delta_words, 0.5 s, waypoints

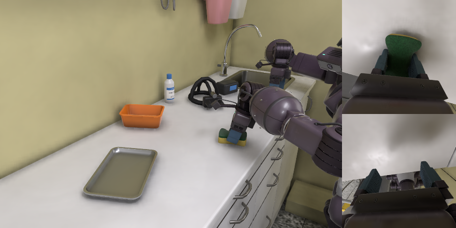R 485 409 1270, 0 100 0, 55 0 83, 94. L 225 475 928, -26 96 9, 29 -1 96, 48. Camera 1358, 0 39 92, 100 0 0

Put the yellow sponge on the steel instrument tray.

R down 1 away 1 tipaway 0 L left 8 down 2 near 25 tipaway 0 close 2
